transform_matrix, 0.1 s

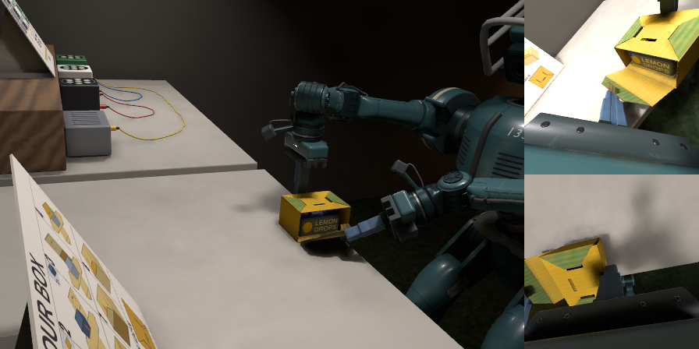R 564 -90 68, 0 0 -100, 1 -100 0, 0. L 546 93 55, 79 -35 -50, -61 -46 -65, 0. Base. Camera 1059 760 474, -40 -85 -36, -92 39 9
right matrix: 1.000 0.012 0.002 0.564 0.012 -1.000 0.001 -0.090 0.002 -0.001 -1.000 0.068; gripper: 0.000
left matrix: 0.002 -0.608 0.794 0.546 -0.818 -0.457 -0.349 0.093 0.575 -0.649 -0.498 0.055; gripper: 0.000
base: 0.000 0.000 0.000

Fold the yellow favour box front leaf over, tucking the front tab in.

right matrix: 1.000 0.011 0.001 0.564 0.011 -1.000 0.001 -0.090 0.001 -0.001 -1.000 0.068
left matrix: -0.003 -0.603 0.798 0.546 -0.820 -0.456 -0.347 0.093 0.573 -0.655 -0.492 0.056
